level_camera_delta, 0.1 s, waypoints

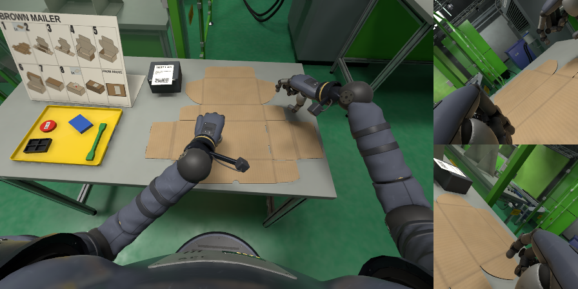R 231 485 484, -24 93 29, -48 -37 79, 36, tips 16 14 112, 15 85 121, 6 43 74, -10 40 66, -22 39 60. L 7 498 359, 10 88 47, -19 48 -86, 0, tips 21 -45 81, 17 -48 125, 6 -44 74, -10 -40 66, -22 -39 59. Camera 1374, 0 85 53, 100 0 0

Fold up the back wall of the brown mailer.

R494518541509487503493t500504495i501491486m500500499r500500499l500500500 L521525501507503498500t501500500i500500500m500500500r500500500l500500501
